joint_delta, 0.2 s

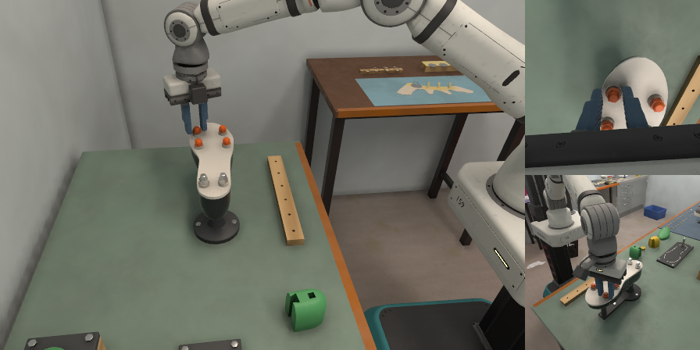R joints 19 55 55 0 70 -130, 731 -231 937, 0 0 -100, -93 -36 0, 24. Torso joints 480. Camera 666 557 1404, -9 -79 -61, -100 9 2

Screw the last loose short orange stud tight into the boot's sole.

R500500499500502430476
